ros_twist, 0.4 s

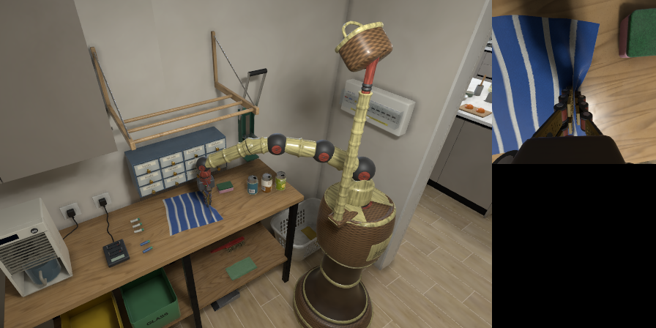R 553 635 920, -1 -1 -100, -21 -98 1, 2. Camera -699 1149 2130, 70 -43 -57, -53 -85 0

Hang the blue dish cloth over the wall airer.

twist: {linear: {x: -0.024, y: 0.002, z: 0.062}, angular: {x: 0.00, y: 0.00, z: 0.00}}
gripper: {position: 0.004}
